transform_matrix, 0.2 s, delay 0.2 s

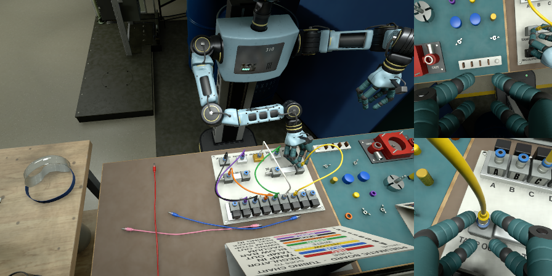R 512 106 925, 64 15 -75, 26 -97 2, 16, tips 19 -15 131, 19 17 132, -19 15 130, -19 -15 130. L 446 301 1175, 12 -2 -99, -14 -99 0, 18, tips 19 17 131, 19 -17 131, -19 -17 131, -19 17 131. Base. Camera 935 -366 1786, -56 11 -82, 16 99 3
right matrix: 0.721 0.255 0.644 0.512 0.204 -0.967 0.155 0.106 0.662 0.020 -0.749 0.925; gripper: 0.016; thumb: 0.019 -0.015 0.131; index: 0.019 0.017 0.132; middle: -0.019 0.015 0.130; ring: -0.019 -0.015 0.130
left matrix: 0.982 -0.145 0.118 0.446 -0.143 -0.989 -0.022 0.301 0.120 0.005 -0.993 1.175; gripper: 0.018; thumb: 0.019 0.017 0.131; index: 0.019 -0.017 0.131; middle: -0.019 -0.017 0.131; ring: -0.019 0.017 0.131
base: 0.000 0.000 0.000

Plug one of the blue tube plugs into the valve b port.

right matrix: 0.733 0.256 0.630 0.492 0.209 -0.966 0.149 0.102 0.647 0.022 -0.762 0.950; gripper: 0.018; thumb: 0.019 -0.016 0.131; index: 0.019 0.017 0.131; middle: -0.019 0.017 0.131; ring: -0.019 -0.017 0.131
left matrix: 0.982 -0.144 0.118 0.446 -0.143 -0.990 -0.022 0.301 0.120 0.004 -0.993 1.175; thumb: 0.019 0.016 0.131
